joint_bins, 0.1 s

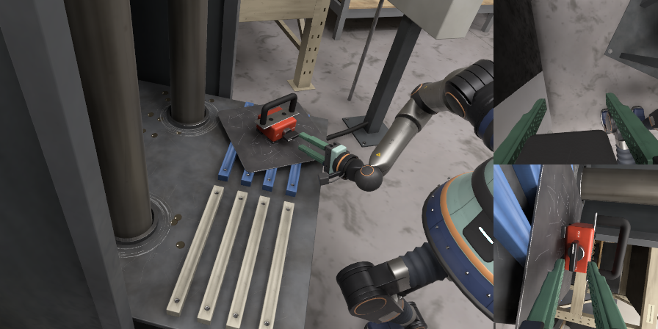R joints -38 46 -15 122 -50 -98 -157, 239 -505 592, 36 -91 -21, 7 -19 98, 30. L joints 94 54 -80 81 -89 103 -152, 494 346 788, 0 0 -100, 0 -100 0, 80. Torso joints 105. Camera 712 272 1334, -27 -67 -69, -96 28 10

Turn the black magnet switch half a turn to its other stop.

128 128 129 127 129 129 129 94 128 128 128 128 128 128 128 255 128
